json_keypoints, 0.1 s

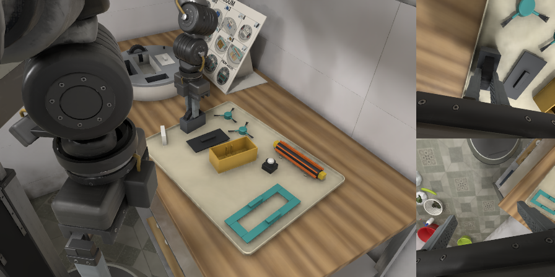R 349 -168 335, 0 0 -100, 0 100 0, 110. L 300 459 65, 0 0 -100, 79 -62 0, 16. Base. Camera 478 -370 668, -12 76 -64, 99 16 0
{"right": {"points": [348.5, -167.9, 455.4, 348.6, -232.7, 335.3, 348.6, -102.7, 335.5]}, "left": {"points": [300.3, 459.3, 184.8, 314.6, 448.2, 64.8, 286.1, 470.7, 64.8]}, "base": [0.0, 0.0, 0.000]}

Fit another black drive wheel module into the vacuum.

{"right": {"points": [348.4, -167.9, 455.4, 348.5, -232.7, 335.3, 348.5, -102.7, 335.5]}, "left": {"points": [300.5, 459.5, 190.1, 308.3, 453.4, 70.1, 292.6, 465.8, 70.1]}}
